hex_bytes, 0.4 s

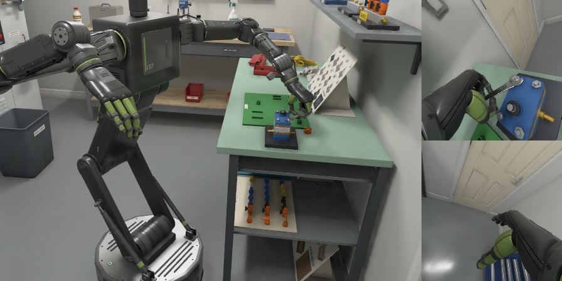R -210 352 784, 0 100 -1, 85 -1 -52, 96, tips 15 -12 123, 21 106 124, 4 106 125, -13 107 122, -28 104 102. L 359 541 1310, 4 100 -3, -72 5 69, 2, tips 18 -33 107, 19 -57 108, 6 -43 66, -10 -40 59, -21 -38 54. Base. Camera 1489, 1 44 90, 100 -2 0

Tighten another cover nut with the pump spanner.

80080080080080080000080080080080080080080080080080080080080080080080779A80180681495CFFF800800800800800800800800800800800800800800800800800800
